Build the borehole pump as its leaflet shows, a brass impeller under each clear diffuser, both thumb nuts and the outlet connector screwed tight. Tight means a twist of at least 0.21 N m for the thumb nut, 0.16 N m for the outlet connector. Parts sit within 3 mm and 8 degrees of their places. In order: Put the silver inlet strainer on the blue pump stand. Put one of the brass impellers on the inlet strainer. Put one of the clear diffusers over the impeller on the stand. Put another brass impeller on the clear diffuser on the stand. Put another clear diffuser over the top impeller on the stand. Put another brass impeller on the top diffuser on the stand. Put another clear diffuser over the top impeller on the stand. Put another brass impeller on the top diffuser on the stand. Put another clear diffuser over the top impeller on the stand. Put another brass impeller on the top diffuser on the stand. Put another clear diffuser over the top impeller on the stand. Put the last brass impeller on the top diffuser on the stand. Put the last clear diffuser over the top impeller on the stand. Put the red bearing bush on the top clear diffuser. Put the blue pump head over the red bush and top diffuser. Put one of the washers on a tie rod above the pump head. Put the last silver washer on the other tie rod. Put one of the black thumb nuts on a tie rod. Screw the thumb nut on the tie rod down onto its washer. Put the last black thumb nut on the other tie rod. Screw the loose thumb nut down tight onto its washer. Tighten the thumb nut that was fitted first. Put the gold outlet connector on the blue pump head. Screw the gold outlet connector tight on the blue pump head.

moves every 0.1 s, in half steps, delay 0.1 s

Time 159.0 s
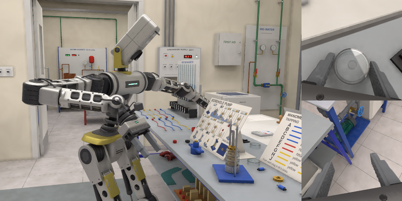C507 R503572467561569462447500415065e398523487 L648614693566570472462500408056e553538688

hold
hold
L500486500500500500490
L500468498
L499448492500504500500
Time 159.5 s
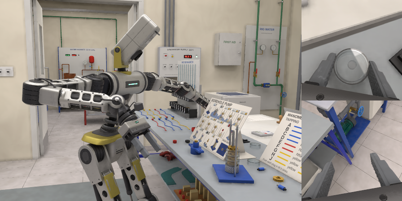C507 R503572467561569462447500415065e398523487 L648611693566570473462500408056e553535691

L499432480500508500500
L498420462500514500500
L499412445500520502500
L497408436500522502500
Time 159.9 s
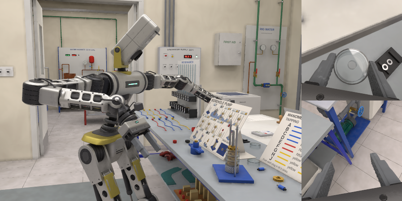C507 R503572467561569462447500415065e398523487 L648594685563570466453500412056e549525697

L497410434500522502500e483478519
L492414428500516502500e483488519
L490420425500508502500e485490517
L489426421e487492510
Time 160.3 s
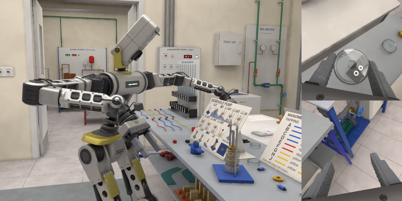C507 R503572467561569462447500415065e398523487 L646575670558571460443500418056e545521701

L486432415500498500500
L484436413500494502500
L481438412500490502500
L479444410500486500500
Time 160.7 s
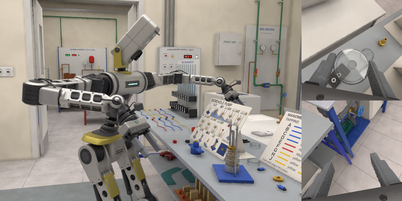C507 R503572467561569462447500415065e398523487 L643561651559572462446500416056e545519701

L477448411500484500500
L477450409500482500500
L477450407500482500500
L472456405500484502500
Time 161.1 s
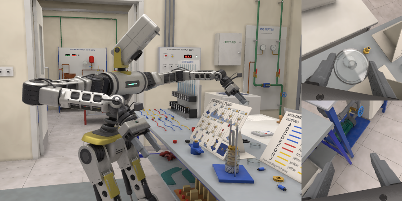C507 R503572467561569462447500415065e398523487 L638550631563572470457500410056e549514695

L470460406500484502500e533460452
L468464406500486502500e532456446
L466468404500488502500e530456438
L461474401500490502500e529460432
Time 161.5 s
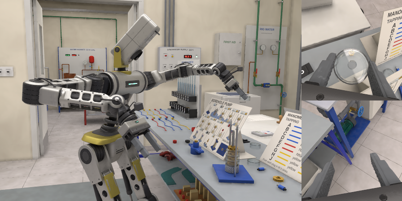C507 R503572467561570462447500415065e398523487 L631542610565573478467500406056e556505683

L459476401501492504500e526460427
L455482402501494504500e522462423
L455486402501496504500
L452492403501498504500
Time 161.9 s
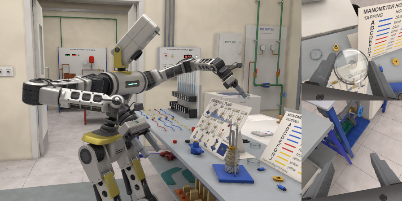C507 R503572467561570462447500415065e398523487 L621537588564574481472500404056e561497667

L450496403501500506500
L450502403501500504500
L448504403501500504500e501480411
L446508406500498502500e495482410
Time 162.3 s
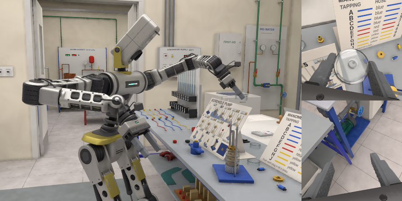C507 R503572467561569462447500415065e398523487 L610538567562577482472500404056e563493648

L444512408498496500500e491490408
L443520410498494500500
L443524412500492498500
L442534416499488492500
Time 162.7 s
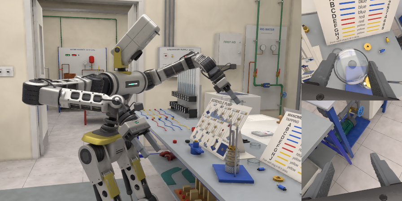C507 R503572467561569462447500415065e398523487 L598541547563576485477500403056e560492627

L441540423498484490500
L442544432498484490500
L450540441498484490500
L463530458498488490500
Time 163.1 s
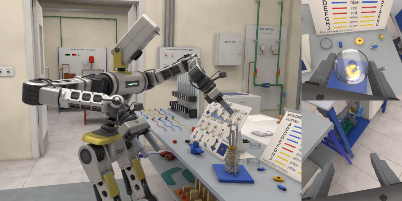C507 R503572467561569462447500415065e398523487 L586550532570571493489500401056e553497607

L477520473499494494500
L490510487
hold
L500500500500500500500
